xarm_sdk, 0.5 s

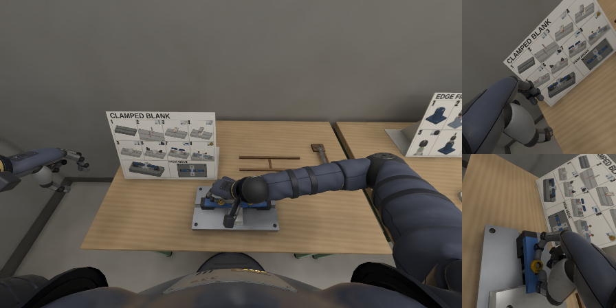R 351 32 81, -1 2 -100, 55 83 2, 2, tips 8 34 107, 27 59 108, 7 44 71, -10 41 64, -22 40 58. L 351 429 272, 0 0 -100, -98 18 0, 49, tips 15 -15 124, 24 -78 125, 6 -79 125, -10 -40 66, -21 -39 60. Base. Camera 124 -1 680, 59 -1 -80, -1 -100 0
right.set_servo_cartesian([350.9, 31.5, 80.6, 179.1, -1.2, 146.5])
right.set_gripper_position(19)
right.move_thumb(8.2, 34.3, 107.0)
right.move_index(27.2, 59.1, 108.3)
right.move_middle(6.6, 43.8, 71.1)
right.move_ring(-9.6, 40.8, 63.8)
right.move_little(-21.7, 40.1, 57.7)
left.set_servo_cartesian([350.9, 429.4, 272.4, -179.8, -0.2, -100.1])
left.set_gripper_position(432)
left.move_thumb(14.9, -14.5, 124.4)
left.move_index(23.5, -78.2, 125.4)
left.move_middle(6.4, -78.6, 125.1)
left.move_ring(-9.7, -40.4, 66.1)
left.move_little(-21.4, -38.8, 59.5)
base.move(0.0, 0.0, 0.0)

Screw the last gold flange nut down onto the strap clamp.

right.set_servo_cartesian([350.8, 31.5, 79.8, 179.2, -1.2, 146.5])
right.set_gripper_position(0)
right.move_thumb(19.2, 35.7, 104.8)
right.move_index(19.9, 57.3, 106.3)
right.move_middle(6.6, 43.8, 70.4)
right.move_ring(-9.7, 40.8, 63.1)
right.move_little(-21.6, 40.2, 57.7)
left.set_servo_cartesian([350.9, 429.5, 272.3, -179.9, -0.2, -100.3])
left.set_gripper_position(434)
left.move_thumb(15.0, -14.6, 124.4)
left.move_index(23.4, -78.1, 125.3)
left.move_middle(6.4, -78.4, 125.0)
left.move_ring(-9.7, -40.6, 65.6)
left.move_little(-21.2, -38.6, 59.7)
